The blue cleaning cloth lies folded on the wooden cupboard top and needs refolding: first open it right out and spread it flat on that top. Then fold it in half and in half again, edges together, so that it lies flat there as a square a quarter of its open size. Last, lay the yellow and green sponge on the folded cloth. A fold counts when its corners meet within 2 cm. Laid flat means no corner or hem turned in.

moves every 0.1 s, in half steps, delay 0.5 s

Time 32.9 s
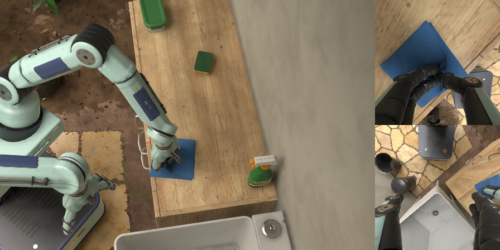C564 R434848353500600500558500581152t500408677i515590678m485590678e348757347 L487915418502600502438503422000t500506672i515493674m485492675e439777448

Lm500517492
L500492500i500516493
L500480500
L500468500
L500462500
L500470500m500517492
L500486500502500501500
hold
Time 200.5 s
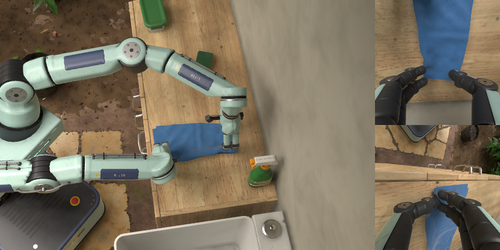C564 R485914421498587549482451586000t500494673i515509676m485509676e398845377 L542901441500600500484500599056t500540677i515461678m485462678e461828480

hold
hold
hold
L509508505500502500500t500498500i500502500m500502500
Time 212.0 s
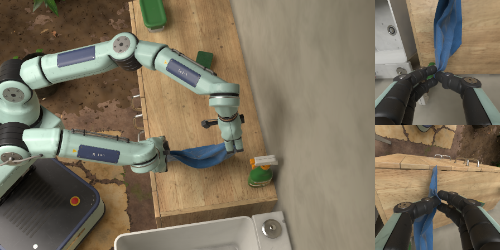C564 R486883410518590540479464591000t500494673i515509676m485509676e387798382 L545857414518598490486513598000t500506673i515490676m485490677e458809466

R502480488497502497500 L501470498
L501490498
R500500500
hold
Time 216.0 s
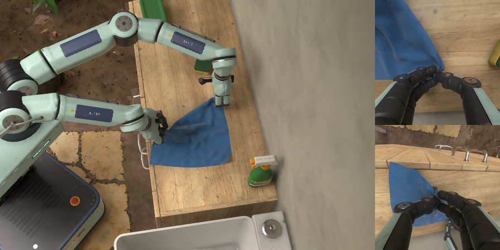C564 R482902444530591530479475595000t500494673i515509676m485508676e381804409 L537914485500600500484500599000t500506673i515490676m485490676e451834506

Lt500498497i500504497m500503497
Lt500515503i500490501m500489501
Lt500521504i500485502m500484502
Lt500521504i500484502m500484502
Lt500510501i500491501m500492501
Lt500502500i500497500
hold
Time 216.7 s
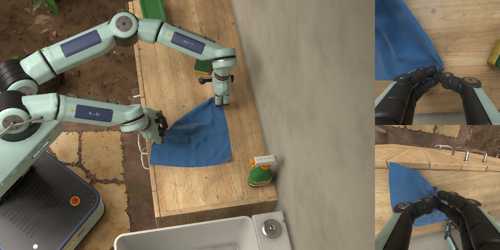C564 R482902444530591530479475595000t500494673i515509676m485508676e381804409 L537913485500600500484500599000t500507673i515490676m485490676e451834506

hold
hold
hold
hold
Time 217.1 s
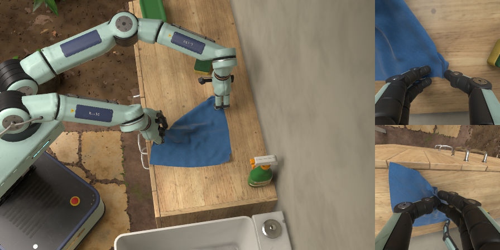C564 R482902444530591530479475595000t500494673i515509676m485508676e381804409 L537913485500600500484500599030t500527677i515474678m485474678e451834506

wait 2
L500488500t500504500i500497500m500497500
L500468500t500507500i500493500m500493500
L500450487t500509500i500491500m500491500
L501440465
L503450436
L504474409e519492460
L504496394e523508453
L505504390e526510445
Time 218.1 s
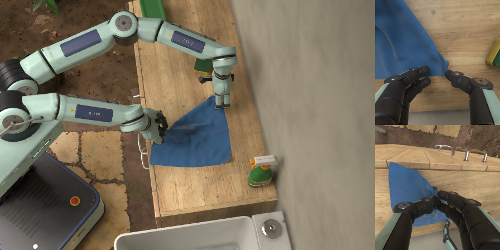C564 R482902444530591530479475595000t500494673i515509676m485508676e381804409 L537909485500600500484500599039t500532677i515470678m485470678e451830506

L505502392e525506441
L504500394e524508438
R500500500 L504500407
L503502425
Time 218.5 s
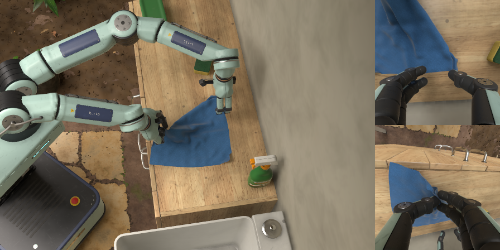C564 R482902444530591530479475595000t500494673i515509676m485508676e381804409 L538901470500600500484500599049t500537677i515465678m485465678e455827498

L501500450
L501500477
hold
hold
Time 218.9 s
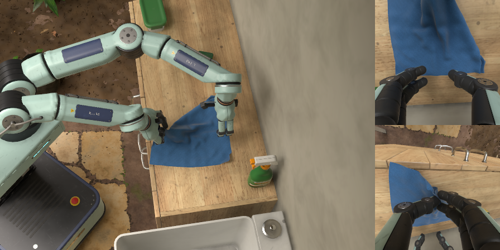C564 R482902444530591530479475595000t500494673i515509676m485508676e381804409 L539902448500600500484500599049t500537677i515465678m485465678e459829485

hold
L504518514496498499500
L509540526494496498500
L508554528
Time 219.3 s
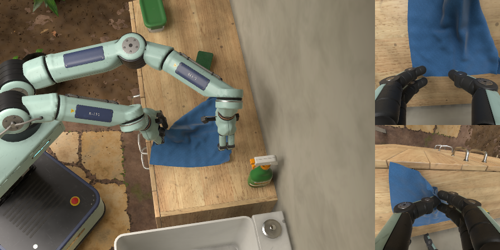C564 R482902444530591530479475595000t500494673i515509676m485508676e381804409 L539902439500600500484500599049t500537677i515465678m485465678e461829480

L505554516498498499500
L502544507e503534505
L501532503
L501518503
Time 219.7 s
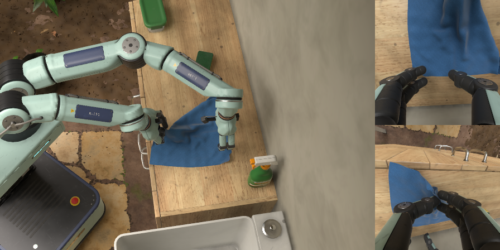C564 R482902444530591530479475595000t500494673i515509676m485508676e381804409 L540904441501600499483501598049t500537677i515465678m485465678e460831483

Lt500502500i500498500m500498500
L499506496t500504500i500497500m500497500
L500506494i500498500m500499500
L502504494t500507501i500496500m500496500
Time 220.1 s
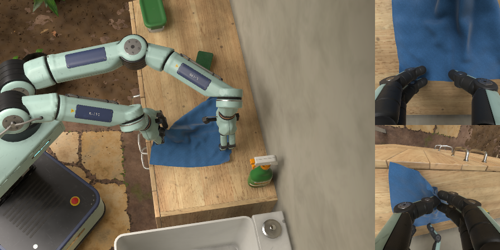C564 R482902444530591530479475595000t500494673i515509676m485508676e381804409 L541915444501600498481503598049t500537677i515465678m485465678e461838484

L502504494t500505501i500498500m500498500
L500504494t500508501i500495500m500494500
L500506494t500505501i500498500m500498500
L500506492t500508501i500495500m500495500
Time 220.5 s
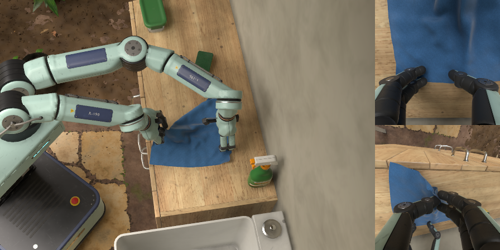C564 R482902444530591530479475595000t500494673i515509676m485508676e381804409 L541916444501600498481502598052t500538676i515463678m485463678e461838483

L500506494i500498500m500498500
L500506494t500509500i500495500m500495500
L502506494t500506500i500498500m500497500
L502506494t500508500i500495500m500495500
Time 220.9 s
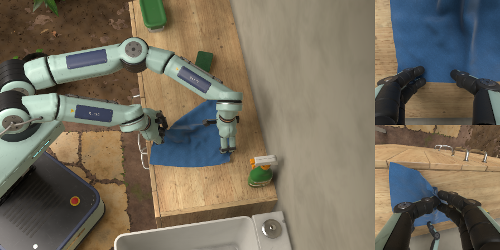C564 R482902444530591530479475595000t500494673i515509676m485508676e381805409 L541915442501600498481502598061t500543676i515459678m485459678e461838482

L500504494i500497500m500497500
L499504496500500500500t500508500i500494500m500494500
L501504496t500506500i500496500m500496500
L502504494t500508500i500494500m500494500
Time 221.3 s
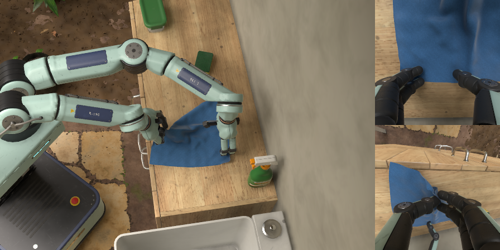C564 R482902444530591530479475595000t500494673i515509676m485508676e381805409 L542915441501600498482502598071t500549677i515455678m485455678e461838481

L502504492t500505500
L500504492t500508500i500491500m500491500
L500504494t500510500i500488500m500487500
Li500488500
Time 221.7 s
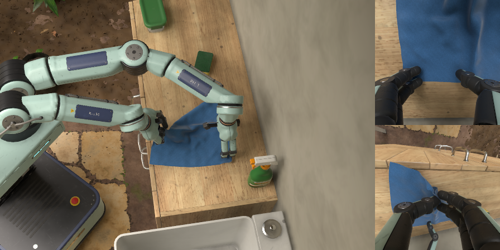C564 R482902444530591530479475595000t500494673i515509676m485508676e381805409 L542916440501600499481501598082t500556676i515451678m485451678e462838479

Lt500507499i500491499
Lt500504499i500494499m500495499
Lt500502500m500501500
Lt500497500i500498500m500501500
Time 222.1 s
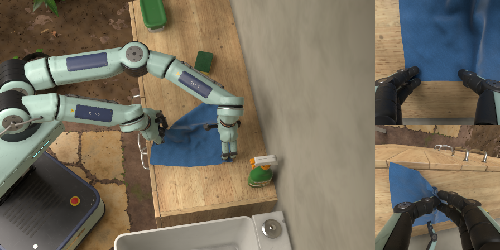C564 R482902444530591530479475595000t500494673i515509676m485508676e381804409 L542916438501600499481501598094t500561677i515445678m485445678e462838478

Lt500495500i500501500m500502500
L500504494
L500506492499500502500t500499501i500501501m500499501
L501506490t500502501i500498501m500497501
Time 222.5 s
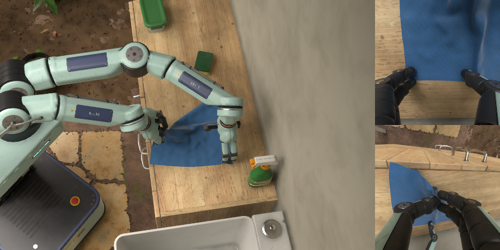C564 R482902444530591530479475595000t500494673i515509676m485508676e381804409 L542916438501600498481502598108t500567676i515437678m485436678e462838478

L500506492t500501500i500499500m500498500
L500506492t500503500i500495500m500495500
L501506490t500501500i500497500m500496499
L501506490t500505501i500493500m500492500
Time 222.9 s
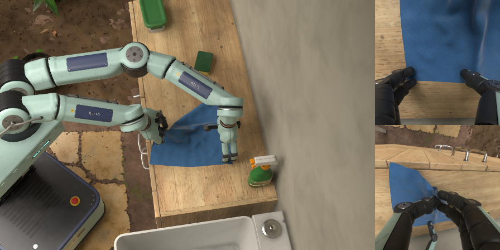C564 R482902444530591530479475595000t500494673i515509676m485508676e381804409 L542916438501600499481501598105t500565676i515437678m485438678e462838477

L501506490t500506501i500492500m500490500
Lt500506500i500491499
L499504497t500505499i500493499m500496499
L497490501i500500499m500501500
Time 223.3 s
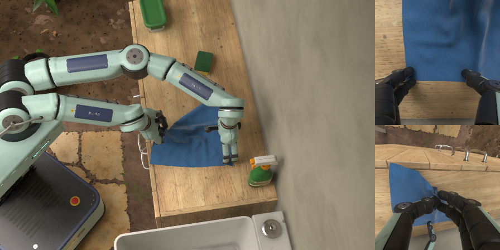C564 R482902444530591530479475595000t500494673i515509676m485508676e381804409 L543916436500600498481502598111t500568676i515434678m485435678e463838476

L499474502t500496500i500503500m500501500
L498460506500502500500t500490500i500507500m500504500
L497458510t500487501i500509501m500508500
L494464519i500511500m500510500e493480521
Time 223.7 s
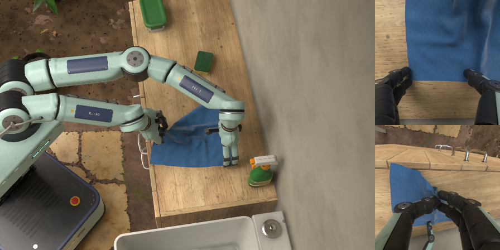C564 R482902444530591530480475595000t500494673i515509676m485508676e381804409 L543916435500600499481501598125t500574677i515426678m485426678e463838474

L491472529t500495500i500511500m500511500e492484531
L489480534t500497500i500511500m500511500e488488538
L489484536t500496499i500511500m500511500
L488488538t500495500i500506500m500511500
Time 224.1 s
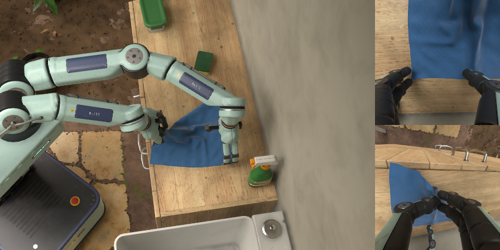C564 R482902444530591530479475595000t500494673i515509676m485508676e381805409 L542909436500600499482501598112t500566676i515432678m485430678e462834475

L487488540500502500500t500493500i500505500m500505500
L488488538t500492500i500504500m500505500
L488488538t500499500i500505500m500505500
L488490538501500503500t500485499i500516499m500516499
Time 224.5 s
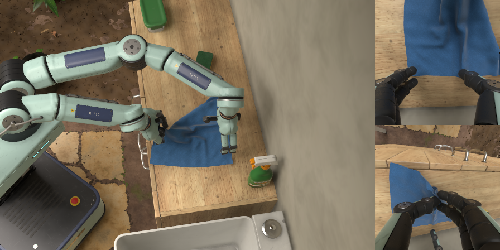C564 R482902444530591530479475595000t500494673i515509676m485508676e381804409 L540905443500600499482501598093t500560677i515446678m485444678e460831483

L489490536t500498500i500501500m500501500
L493492523t500499500
Li500493501
L498500499
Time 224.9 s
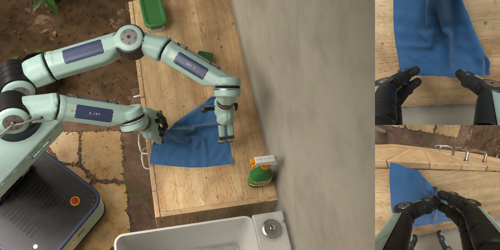C564 R482902444530591530479475595000t500494673i515509676m485508676e381804409 L538902451501600499483501599078t500553677i515451678m485451678e458828490

hold
hold
L504512499500502500500t500496500i500504500m500504500
L509524497t500493500i500507500m500507500e504526495
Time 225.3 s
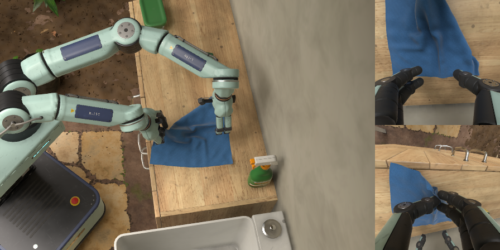C564 R482902444530591530479475595000t500494673i515509676m485508676e381804409 L536901456500600499483500599073t500549677i515453678m485453678e456826494

L510530495500502500500t500490500i500510500m500510500e504526493
L509530497501504498500t500495500i500505500m500505500e506522494
L509528497499504497500t500496500i500505500m500505500
L508530496t500494499i500505499m500504499
L507530498500502500500t500499500i500502500m500501500
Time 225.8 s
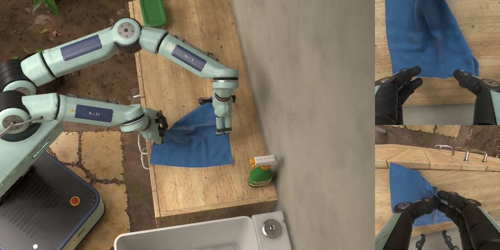C564 R482902444530591530479475595000t500494673i515509676m485508676e381804409 L537902456500600500484500599070t500547677i515454678m485454678e457828493

L503532497t500497500i500503500m500503500
L503528497t500501500i500499500m500500501
L502526501t500501500
L500516500i500499500m500499500
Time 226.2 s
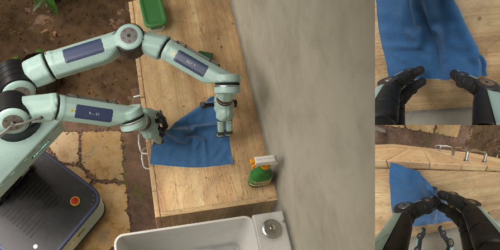C564 R482902444530591530479475595000t500494673i515509676m485508676e381804409 L539909455500600499486501599055t500539677i515462678m485462678e458833492

hold
hold
L499508502t500493499i500505499m500505499
Lt500485497i500511498m500511498
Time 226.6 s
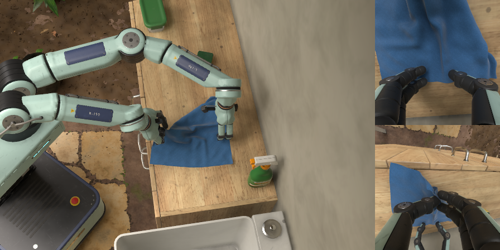C564 R482902444530591530479475595000t500494673i515509676m485508676e381804409 L540915455500600499487501599050t500537676i515464678m485464678e459836490

Lt500479494i500516496m500516496
Lt500480494i500516496m500517496
Lt500489497i500511498m500511498
Lt500499502i500504501m500504501
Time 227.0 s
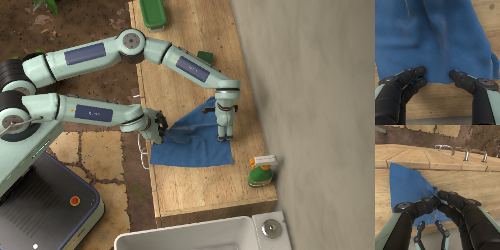C564 R482902444530591530479475595000t500494673i515509676m485508676e381804409 L540916455500600499487501599049t500537676i515464678m485465678e459836490

Lt500504503i500500502m500499502
Lt500508504i500495503m500494503
L500502500t500512504i500491503m500490503
Lt500513504i500490503m500489503
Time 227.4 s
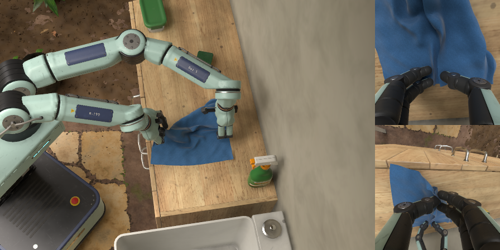C564 R482902444530591530479475595000t500494673i515509676m485508676e381804409 L540917455500600499487501599009t500514670i515482674m485483673e459837490

Lt500512503i500490502m500490502
Lt500510503i500492502m500492502
Lt500509503i500493502m500494502
Lt500508502i500495501m500495502
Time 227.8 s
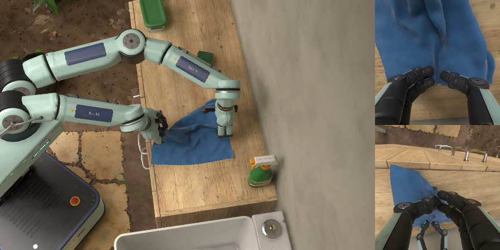C564 R482902444530591530479475595000t500494673i515509676m485508676e381804409 L540916455500600499487501599017t500520674i515480676m485480676e459837490

Lt500500501i500502500m500502500
Lt500493499i500506499m500505499
Lt500485496i500512497m500511497
Lt500479492i500516495m500516495
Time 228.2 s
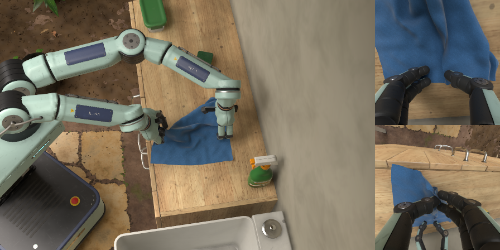C564 R482902444530591530479475595000t500494673i515509676m485508676e381804409 L540916455500600499487501599034t500528676i515472678m485472678e459836490

Lt500479492i500517495m500517495
Lt500489496i500511497m500511497
Lt500499501i500504500m500503500
Lt500503503i500500502m500499502
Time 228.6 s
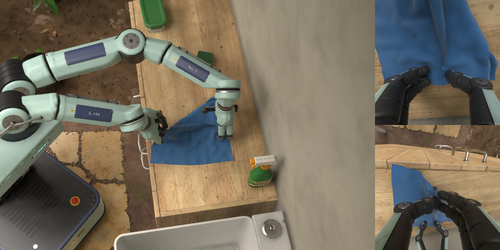C564 R482902444530591530479475595000t500494673i515509676m485508676e381804409 L540916455500600499487501599024t500523675i515476677m485476677e459836490

L500502500t500505504i500498502m500497503
Lt500505504i500497503m500496503
Lt500505503
Li500497502
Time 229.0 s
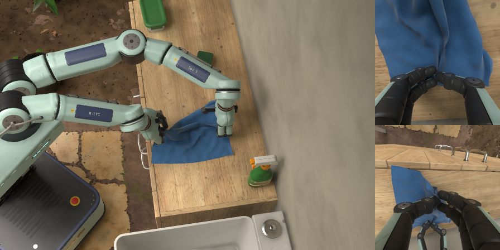C564 R482902444530591530479475595000t500494673i515509676m485508676e381804409 L540917455500600499487501599000t500507670i515489674m485489673e459837490

Lt500504502m500497502
hold
L498506499t500504502i500496502m500497502
L499506497498500499500t500504502
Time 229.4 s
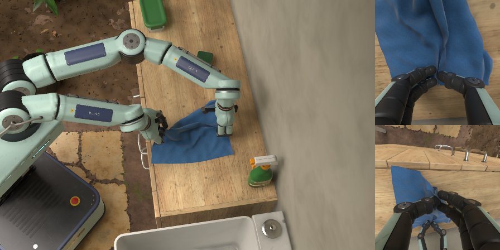C564 R482902444530591530479475595000t500494673i515509676m485508676e381804409 L540916455500600499487501599001t500511674i515489676m485488676e459837490

Lt500505502i500495501m500495501
Li500496501m500497501
Lt500509502i500493501m500493501
Lt500506502i500497501m500497501
Lt500510502i500493501m500493501
Li500495501m500495501
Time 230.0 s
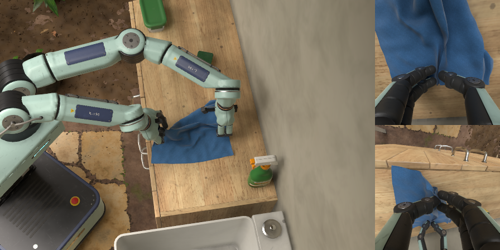C564 R482902444530591530479475595000t500494673i515509676m485508676e381804409 L540916455501600498487502599004t500513675i515487677m485486677e458837491

L500508500502498501500t500513502i500491501m500491501
Lt500516502i500488501m500488501
Lt500519502i500484501m500485501
Lt500521501i500482500m500483500
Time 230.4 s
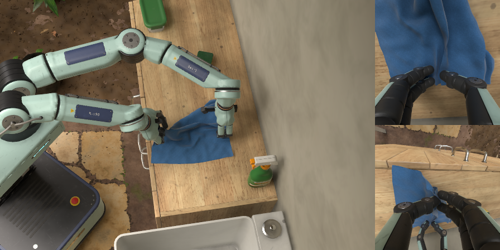C564 R482902444530591530479475595000t500494673i515509676m485508676e381804409 L540916455501600498487502599012t500517675i515483677m485482677e458836491

Lt500517501i500485500m500485500
Lt500513500i500489499m500489500
Lt500510500i500492500m500492500
Lt500494500i500506500m500506500
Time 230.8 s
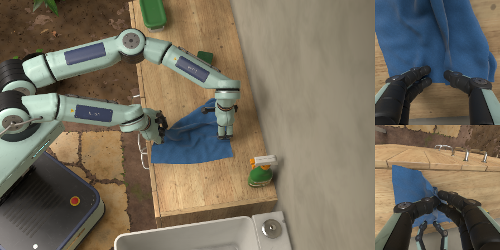C564 R482902444530591530479475595000t500494673i515509676m485508676e381804409 L540916455501600499486501599036t500530676i515472678m485471678e459836490

Lt500480497i500517498m500515498
Lt500470492i500525495m500523495
Lt500473492i500522495m500521495
Lt500486496i500514498m500513498
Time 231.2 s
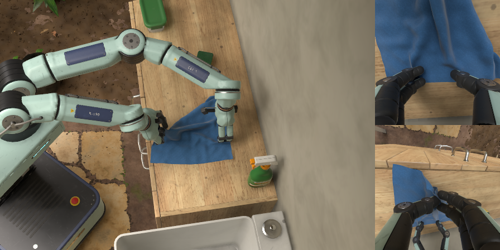C564 R482902444530591530479475595000t500494673i515509676m485508676e381804409 L540916454501600499486501599062t500543676i515457677m485459677e459836490

L498500499t500500501i500502501m500502501
Lt500516506i500488504m500488504
Lt500527508i500479505m500478505
L500502500t500524506i500478504m500478504
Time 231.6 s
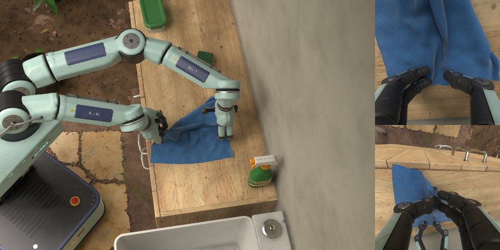C564 R482902444530591530479475595000t500494673i515509676m485508676e381804409 L540917455500600499486501599012t500515669i515480673m485480673e459837490

Lt500519503i500481502m500481502
Lt500514502i500486501m500487501
Lt500511501m500491501
Lt500510501i500493501m500493501
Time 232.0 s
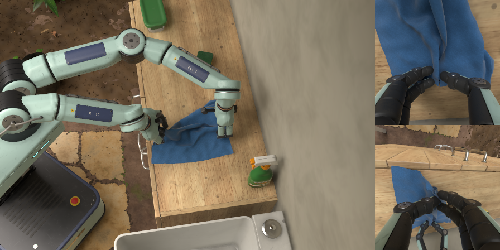C564 R482902444530591530479475595000t500494673i515509676m485508676e381804409 L540916455501600499486501599027t500525674i515475676m485475676e458836491

Lt500509500i500494500m500494500
L500510500t500510500i500493500m500492500
Li500493500m500492500
Lt500510500i500492500m500491500
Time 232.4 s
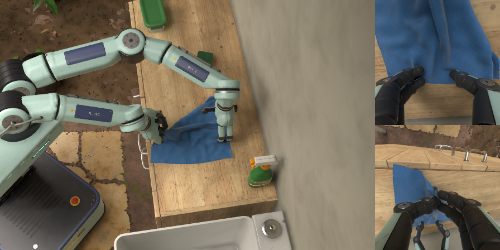C564 R482902444530591530479475595000t500494673i515509676m485508676e381804409 L540916455501600499486501599063t500542676i515457678m485457678e458836491

Lt500508500i500492500m500490500
Lt500510500i500492500m500489500
Lt500511500i500492500m500489500
Lt500511501i500492501m500490501
